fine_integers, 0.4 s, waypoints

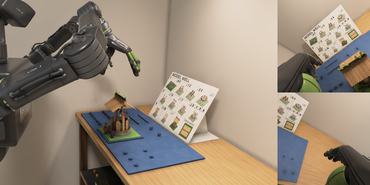R 426 9 393, 0 0 -100, 100 0 0, 96, tips 15 -12 123, 21 106 124, 4 106 125, -13 107 122, -28 104 102. L 369 398 343, 5 2 -100, -96 -27 -5, 72, tips 15 12 123, 15 -104 124, 6 -44 74, -10 -40 66, -21 -40 59. Base. Camera 329 -1023 601, 16 95 -26, 99 -15 4
42629,870,39254,22212,22211,-35,9600,1499,-1196,12309,2110,10564,12424,397,10618,12530,-1253,10668,12163,-2814,10436,10223,36911,39820,34253,-24711,18704,-422,7151,1483,1242,12286,1492,-10432,12413,637,-4385,7437,-994,-4050,6613,-2117,-3959,5942,0,0,0

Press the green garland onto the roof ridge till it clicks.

done
